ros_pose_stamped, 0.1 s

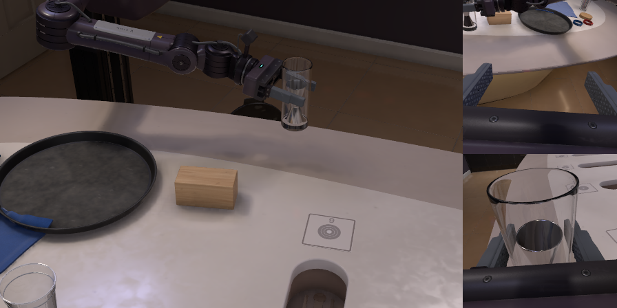R 736 -378 1110, 98 3 -19, 3 -100 0, 62. L 533 56 1212, -19 -94 -28, -98 17 10, 110. Camera 1173 -1558 1830, -38 73 -57, 89 45 -2
right_pose: {position: {x: 0.7365, y: -0.3782, z: 1.1104}, orientation: {x: -0.770, y: -0.013, z: -0.638, w: 0.011}}
right_gripper: {position: 0.0620}
left_pose: {position: {x: 0.5328, y: 0.0563, z: 1.2123}, orientation: {x: 0.540, y: -0.592, z: 0.354, w: 0.483}}
left_gripper: {position: 0.1100}

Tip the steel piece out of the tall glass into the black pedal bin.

right_pose: {position: {x: 0.7165, y: -0.3274, z: 1.1142}, orientation: {x: -0.767, y: -0.073, z: -0.635, w: 0.062}}
right_gripper: {position: 0.0523}
left_pose: {position: {x: 0.5331, y: 0.0562, z: 1.2119}, orientation: {x: 0.540, y: -0.592, z: 0.354, w: 0.483}}
